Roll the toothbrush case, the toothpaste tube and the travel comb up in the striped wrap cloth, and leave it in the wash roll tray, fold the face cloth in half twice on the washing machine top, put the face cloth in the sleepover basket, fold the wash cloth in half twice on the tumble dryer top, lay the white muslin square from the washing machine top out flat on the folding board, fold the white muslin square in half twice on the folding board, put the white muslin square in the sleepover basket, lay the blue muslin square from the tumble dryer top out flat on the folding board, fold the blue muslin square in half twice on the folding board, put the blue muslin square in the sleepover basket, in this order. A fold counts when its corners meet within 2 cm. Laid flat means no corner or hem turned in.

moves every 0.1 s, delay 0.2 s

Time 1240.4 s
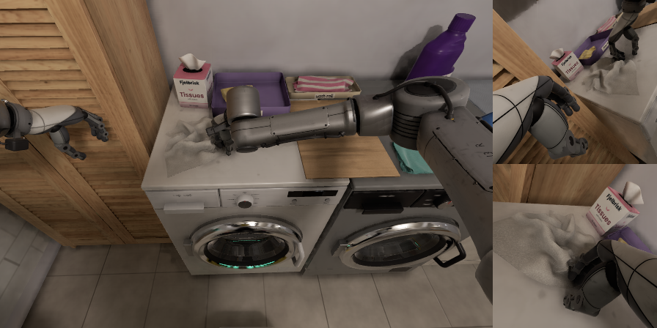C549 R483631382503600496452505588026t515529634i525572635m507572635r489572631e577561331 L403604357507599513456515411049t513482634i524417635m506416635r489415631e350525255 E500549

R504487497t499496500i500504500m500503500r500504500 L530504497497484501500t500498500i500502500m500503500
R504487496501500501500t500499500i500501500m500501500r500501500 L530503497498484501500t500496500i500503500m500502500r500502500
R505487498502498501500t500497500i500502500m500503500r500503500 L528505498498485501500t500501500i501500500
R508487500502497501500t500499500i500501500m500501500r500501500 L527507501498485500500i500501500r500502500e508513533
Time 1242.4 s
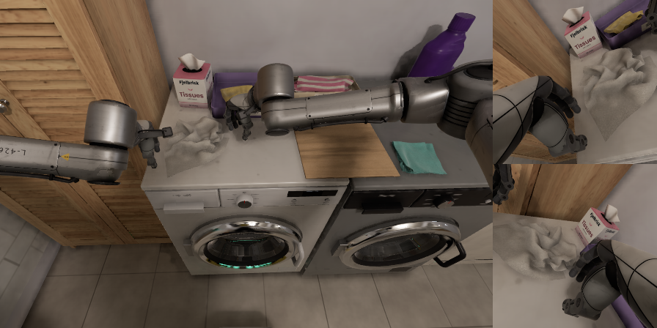C549 R494617385497600504440495580040t514523634i525579635m507578635r489579632e593552327 L438618360500600502527502404039t514477634i525422635m506422635r489421631e365545297 E500549

L513512509500495500500t500500501i500501500
L511513508500496500500
L508515505500497500500t500501500
L504517502
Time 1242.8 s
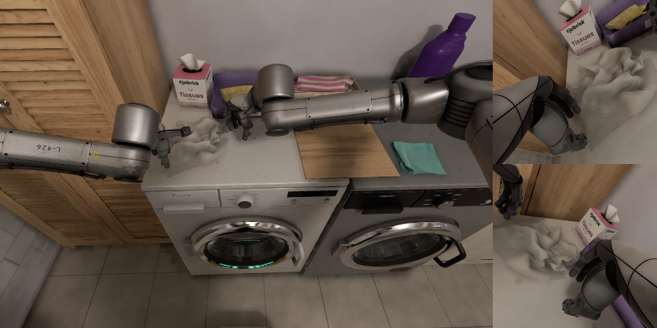C549 R494617384497600504440495580040t514523634i525579635m507578635r489579632e593552327 L443623364500600501535501406038t514476634i525423635m506422635r489422631e372550304 E500549

L502518500
L500511499
L501504498500500500500
hold
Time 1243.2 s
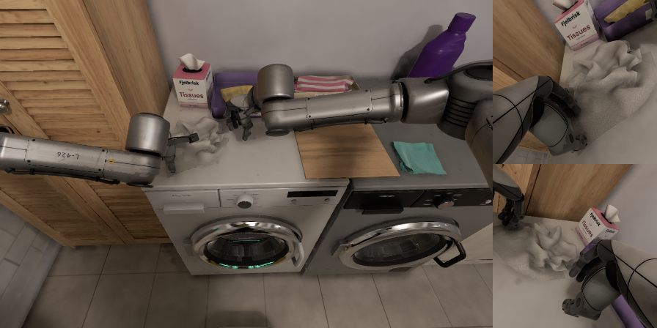C549 R494617384497600504440495580040t514523634i525579635m507578635r489579632e593552327 L445631365500600501536500407038t514476634i525423635m506422635r489422631e375555307 E500549

hold
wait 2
L500498499
hold
hold
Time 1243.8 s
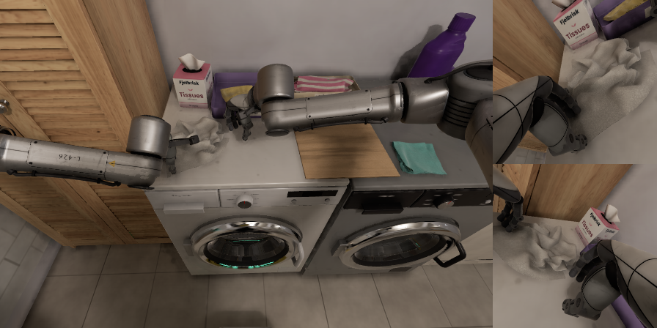C549 R494617384497600504440495580040t514523634i525579635m507578635r489579632e593552327 L445631365500600500537500407038t514476634i525423635m506422635r489422631e375556307 E500549

hold
L501500499
L501502499
L501503499
L500504499
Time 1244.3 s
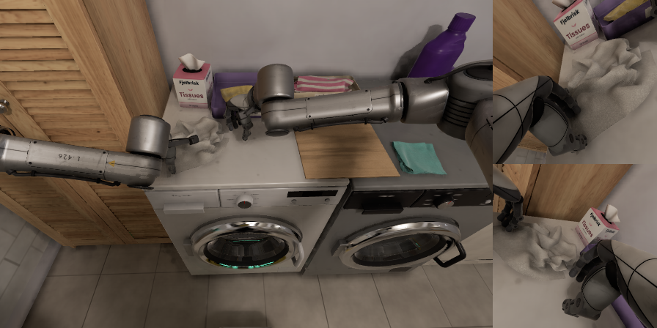C549 R494617384497600504440495580040t514523634i525579635m507578635r489579632e593552327 L445631365500600500537500407038t514476634i525423635m506422635r489422631e375556307 E500549

L500504499
Li500499500
hold
hold
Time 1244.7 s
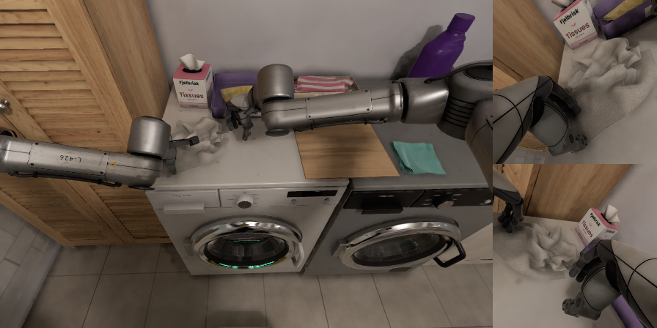C549 R494617385497600504440495580040t514523634i525579635m507578635r489579632e593552328 L445632366500600501537501407038t514476634i525423635m506422635r489422631e375557307 E500549

L500503499m500501500
hold
L500502499
Lm500500501
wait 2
Lr500502500
L500503499t500494499i500503499m500502499r500506500
L500503499501500501500t501487498i500507499m500504499
Lt502480496i499510498m500505499
